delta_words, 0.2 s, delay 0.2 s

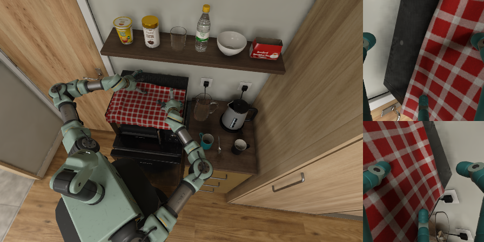R -32 885 685, -8 42 90, 84 -45 29, 100, tips 0 -58 147, 50 29 146, -50 29 147. L -253 882 802, 26 72 65, 67 35 -66, 139, tips 0 77 147, 67 -39 147, -67 -39 146. Camera 1173, 3 86 51, 100 -3 0

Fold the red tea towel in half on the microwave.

R right 5 down 4 away 38 tipaway 0 open 3t500498499i500500500m496498500 L right 6 down 3 away 39 tipaway 0 close 3t500499501i500500500m501504501
